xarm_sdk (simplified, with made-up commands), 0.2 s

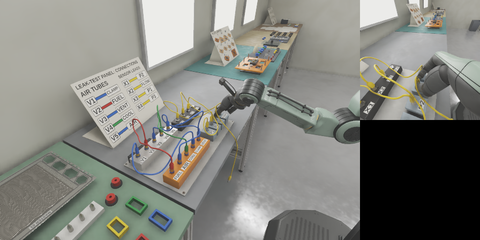R 655 49 935, 59 7 -81, 2 -100 -8, 0, tips 16 41 148, 24 65 150, 8 54 75, -13 52 67. Base. Camera 374 808 1410, 45 -70 -55, -85 -53 -2
arm.set_servo_cartesian([654.6, 49.1, 935.4, -174.5, -35.8, -2.1])
arm.set_gripper_position(0)
arm.move_thumb(16.2, 40.9, 147.5)
arm.move_index(23.6, 65.2, 150.1)
arm.move_middle(8.3, 54.1, 75.4)
arm.move_ring(-13.4, 51.7, 67.4)
base.move(0.0, 0.0, 0.0)

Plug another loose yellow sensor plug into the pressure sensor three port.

arm.set_servo_cartesian([654.6, 49.2, 930.3, -174.5, -35.8, -2.2])
arm.set_gripper_position(3)
arm.move_thumb(22.7, 67.5, 137.8)
arm.move_index(26.9, 38.0, 137.1)
arm.move_middle(8.2, 54.0, 76.2)
arm.move_ring(-13.4, 51.8, 67.4)
base.move(0.1, 0.0, 0.0)
